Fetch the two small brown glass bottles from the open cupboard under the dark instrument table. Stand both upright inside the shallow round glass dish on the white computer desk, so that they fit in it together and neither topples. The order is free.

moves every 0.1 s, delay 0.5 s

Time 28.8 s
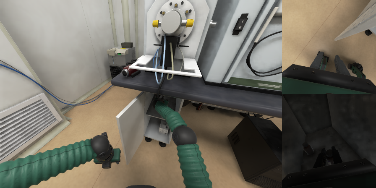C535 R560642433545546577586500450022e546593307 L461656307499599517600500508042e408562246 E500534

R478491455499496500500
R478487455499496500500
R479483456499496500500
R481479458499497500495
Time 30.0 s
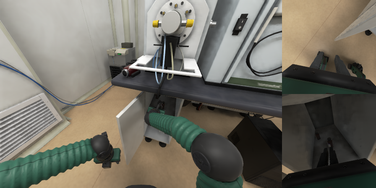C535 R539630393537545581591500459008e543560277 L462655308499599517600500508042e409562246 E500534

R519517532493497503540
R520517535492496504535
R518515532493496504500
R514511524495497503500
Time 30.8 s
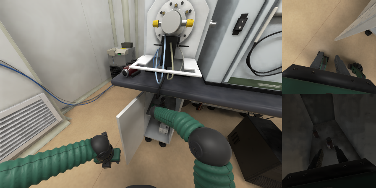C535 R546637405532554578593500462049e547566286 L462655308499599517600500508042e409562246 E500534

hold
hold
hold
R500499499
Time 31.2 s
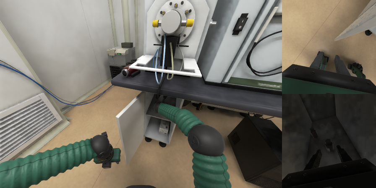C535 R549640412529559576594500465055e550570291 L461655308499599517600500508042e409562246 E500534

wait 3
R503504507
R506510515
R508513519
R508512519
R508510517
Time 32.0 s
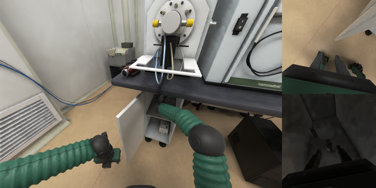C535 R549640412528559576594500465055e550570291 L461655308499599517600500508042e409562246 E500534

R507508516
R506506515
R505506513
R503503507
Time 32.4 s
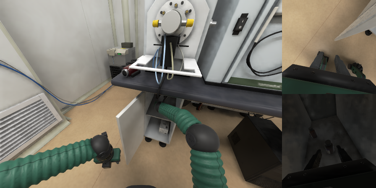C535 R551644417528559576594500465055e551575295 L461655308499599517600500508042e409562246 E500534

hold
hold
R499498500
hold
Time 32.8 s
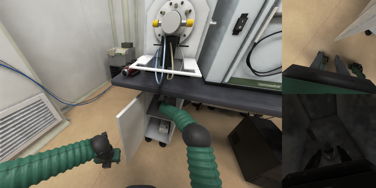C535 R555649424528559576594500465055e552582301 L461655308499599517600500508042e408562246 E500534

R500498500500500500495
hold
R501499499500500500495
R500499499
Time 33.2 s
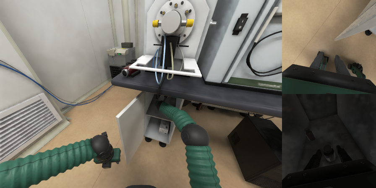C535 R555650426528559576594500465055e552584302 L461655308499599517600500508042e408562246 E500534

R500498499500500500495
hold
R500498500500500500495
hold
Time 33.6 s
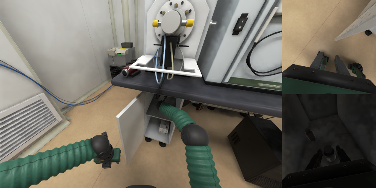C535 R555650427528559576594500465050e552585302 L461655308499599517600500508042e408562246 E500534

R500499499500500500495
hold
hold
R501499500500500500495
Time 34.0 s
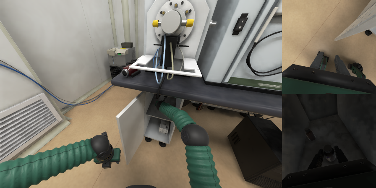C535 R555650426528559576594500465042e552584302 L461655308499599517600500508042e409562246 E500534

R501499500500500500495
R501499500500500500504
hold
R500498498
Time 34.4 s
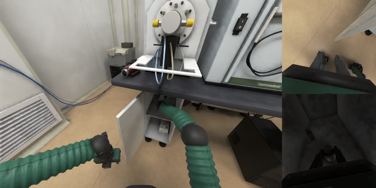C535 R555650427528559576594500465035e552585302 L461655308499599517600500508042e409562246 E500534

R498493494501500500500
R495488488
R492485481
R491486476e500478483
R491483469
R491480463
R491481457500499500500
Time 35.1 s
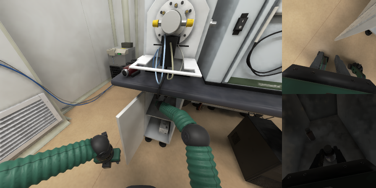C535 R555649425528559576594500465035e551583301 L461655308499599517600500508042e408562246 E500534

R493486452499498500500
R494488450499497500500
R495489450499497500500
R495490450499498500500
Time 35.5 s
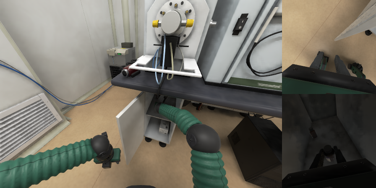C535 R550643413528558577594500466035e550573294 L461656308499599517600500508042e409562246 E500534

R496489451499498500500
R502486452499497500500
R510484454499496500500
R520481459499496500500
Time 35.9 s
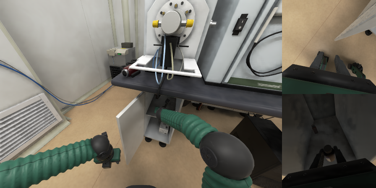C535 R547637393525558578595500470035e549560277 L461656308499599516600500508042e409562246 E500534

R528479465499496500500
R532480471499496500500
R532480476500496500500
R528481482500496500500
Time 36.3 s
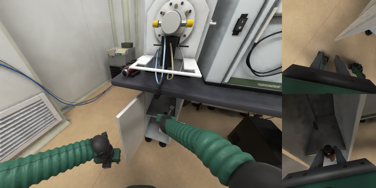C535 R547632373521558579597500474035e548551258 L461656308499599516600500508042e409562246 E500534

R521485486500497500500
R512491492
hold
R502498500500500500500
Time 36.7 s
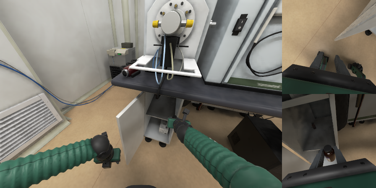C534 R558624358516559579598500480035e548549236 L461656308499599517600500508042e409562246 E500534

R501498500
hold
hold
B501495496
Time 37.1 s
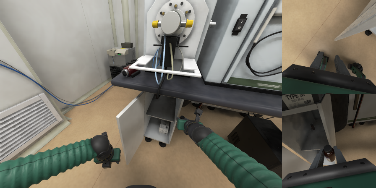C534 R565619354513559580599500484035e553549227 L461655308499599517600500508042e409562246 E500534

B503485488
B506474479
B507464471
B509456464
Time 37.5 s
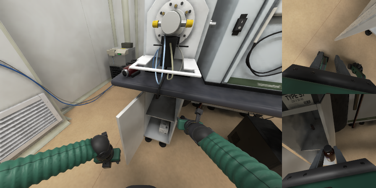C534 R566619354513559580599500484035e554549227 L461656308499599517600500508042e409562246 E500534

B510448458
B511442453
B511439450
B511437449
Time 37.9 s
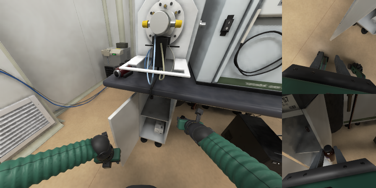C534 R567619354514558580599500483035e553549227 L462656308499599517600499508042e408562245 E500534

B511437449
B511439450
B511444453
B510450459
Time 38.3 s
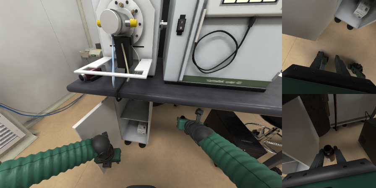C534 R566619354513559580599500484035e551549227 L462656308499599517600500508042e406562244 E500534

B508457465
B507466472
B505477481
B502488490
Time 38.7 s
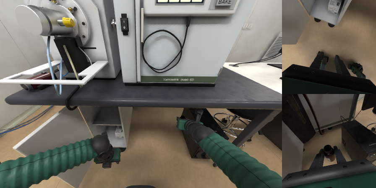C535 R565619354513559580599500484035e550549227 L461655308499599516600500508042e405562244 E500534

hold
hold
hold
hold
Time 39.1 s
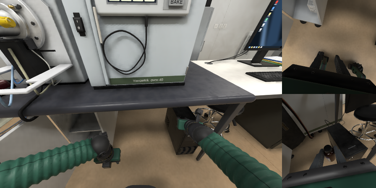C535 R565619354513559580599501484035e551549227 L461655308498599516600500508042e406562245 E500534

hold
hold
hold
L488494507505499501494
